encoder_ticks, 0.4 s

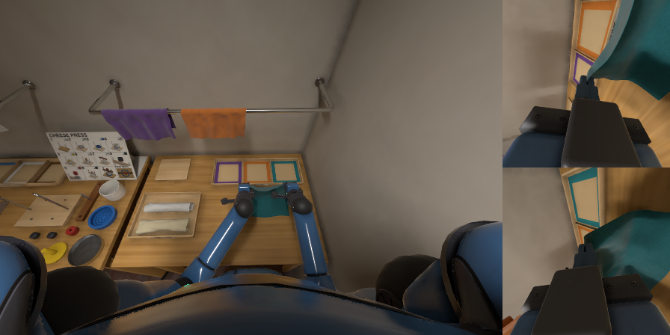R joints -3 -13 111 0 -47 90, 532 -192 163, 79 4 -61, -61 -4 -79, 2. L joints -35 -3 102 -32 -57 -48, 534 17 163, 79 -1 -61, -61 0 -79, 2. Torso joints 786. Base. Camera 104 -2 903, 59 -2 -80, -3 -100 0
2013,1905,3315,2048,1518,3068,2,1647,2019,3206,1681,1399,1503,2,786,0,0,2048

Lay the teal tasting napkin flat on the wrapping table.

2008,1896,3315,2035,1519,3086,1,1642,2011,3208,1679,1398,1510,0,786,0,0,2048
